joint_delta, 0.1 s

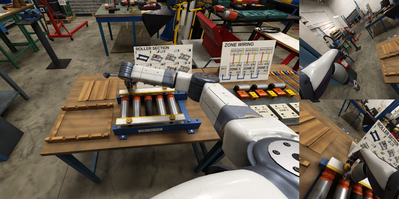R joints 69 30 -76 77 36 -77 74, 700 -198 133, 1 0 -100, 91 -42 1, 30, tips 15 20 125, 21 67 125, 6 65 123, -10 40 66, -21 39 60. L joints 114 97 -74 129 80 -71 34, 443 395 484, 42 0 -91, -91 0 -42, 96, tips 15 12 123, 21 -106 124, 4 -106 125, -13 -107 122, -28 -104 102. Torso joints 794. Base. Camera 123 -37 656, 61 -31 -73, -45 -89 0

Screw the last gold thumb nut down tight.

R499502500506500495503498t500500500i500499499m500499499r500500500l501500500 L501502501502501499500500 B500500500
